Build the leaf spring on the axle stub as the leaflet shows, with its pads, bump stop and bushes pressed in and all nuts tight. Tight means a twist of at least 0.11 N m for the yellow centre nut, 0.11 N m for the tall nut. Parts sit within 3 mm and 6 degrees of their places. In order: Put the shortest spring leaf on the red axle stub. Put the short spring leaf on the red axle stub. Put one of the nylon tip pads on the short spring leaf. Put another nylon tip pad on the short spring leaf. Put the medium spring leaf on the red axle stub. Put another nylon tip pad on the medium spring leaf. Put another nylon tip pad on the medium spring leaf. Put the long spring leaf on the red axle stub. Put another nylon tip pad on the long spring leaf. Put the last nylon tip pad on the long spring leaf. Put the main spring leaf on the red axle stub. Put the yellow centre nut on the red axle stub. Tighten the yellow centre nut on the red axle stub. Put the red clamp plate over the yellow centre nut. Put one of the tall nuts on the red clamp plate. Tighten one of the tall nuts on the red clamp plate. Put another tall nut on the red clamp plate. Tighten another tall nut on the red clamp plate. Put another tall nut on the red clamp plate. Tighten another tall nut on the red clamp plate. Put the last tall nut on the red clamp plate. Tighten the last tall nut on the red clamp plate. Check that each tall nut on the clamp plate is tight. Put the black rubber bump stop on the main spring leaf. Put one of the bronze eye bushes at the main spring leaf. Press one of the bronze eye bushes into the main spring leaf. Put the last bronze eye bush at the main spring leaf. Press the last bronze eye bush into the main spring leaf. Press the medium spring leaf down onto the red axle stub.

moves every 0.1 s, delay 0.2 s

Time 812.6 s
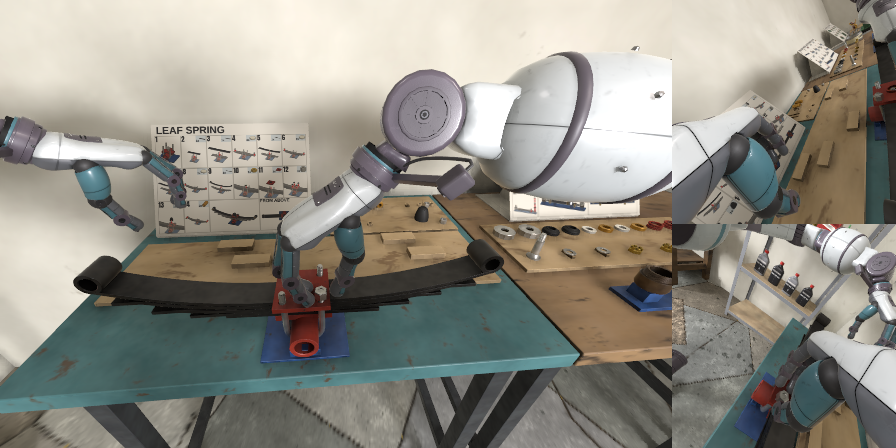C531 R490565317500600501403500478022t521537653i533579654m509580655e625520301 L412554356519597519431526432057t521481653i530403655m506404655e329522232 E496531

R499501500499446499500e451514533
R498500500499444499500e447508531
R499500500499444498500
R499500500500444498500e445503525
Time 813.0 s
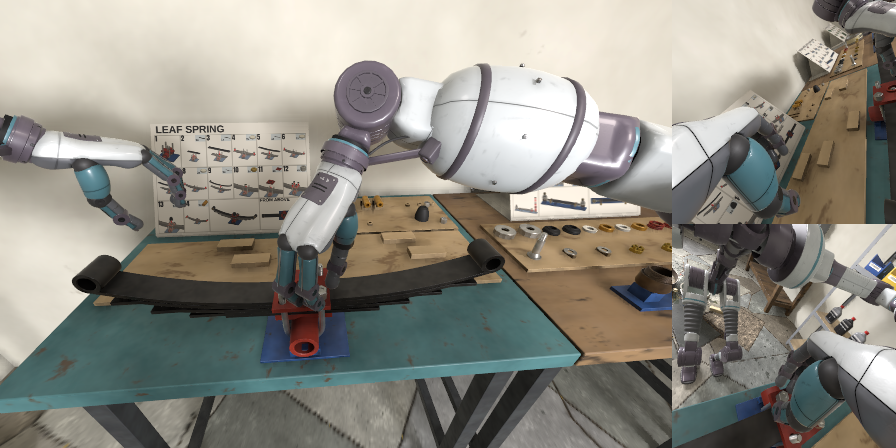C531 R490565317499600501443500418022t521537653i533579654m509580655e611528313 L412554356519597518431526432057t521481653i530403655m506404655e329522232 E496531

R499501501500444498500e448490520
R499500501500444498500e453461512
R499500499501444498500e459437502 Le499502499
R499500498501445498500e462426494
